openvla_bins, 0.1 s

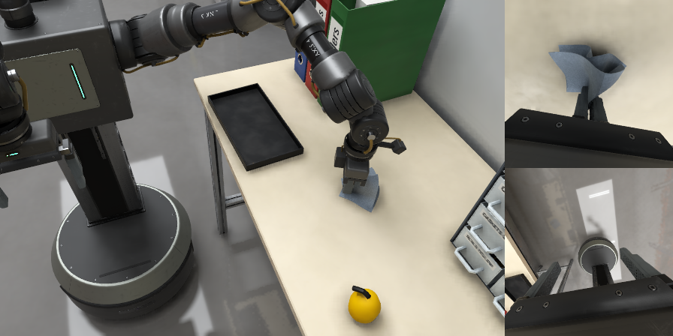R -343 34 663, 0 66 75, -94 25 -23, 110. L 226 44 962, -1 66 75, -18 74 -65, 5. Camera 769, 0 -66 -75

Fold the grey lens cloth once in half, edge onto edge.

128 128 128 128 128 128 255 128 128 128 128 128 128 104
